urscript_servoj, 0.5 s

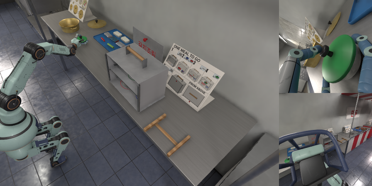R joints -27 39 78 150 40 17, 700 450 61, 70 71 0, 0 0 -100, 85, tips 0 -18 146, 61 35 147, -54 33 149. Torso joints 52. Base. Camera 240 -1133 938, 41 54 -73, 80 -59 1
servoj([-0.4768, 0.6744, 1.3569, 2.6239, 0.7042, 0.2977])
rq_move(103)
set_thumb([0.000, -0.018, 0.146])
set_index([0.061, 0.035, 0.147])
set_middle([-0.054, 0.033, 0.149])
set_torso([0.052])
set_base([0.000, 0.000, 0.0000])

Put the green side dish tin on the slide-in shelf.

servoj([-0.4612, 0.6003, 1.4486, 2.6302, 0.7333, 0.2950])
rq_move(130)
set_thumb([0.000, -0.013, 0.144])
set_index([0.052, 0.030, 0.149])
set_middle([-0.046, 0.028, 0.150])
set_base([0.000, 0.000, 0.0001])
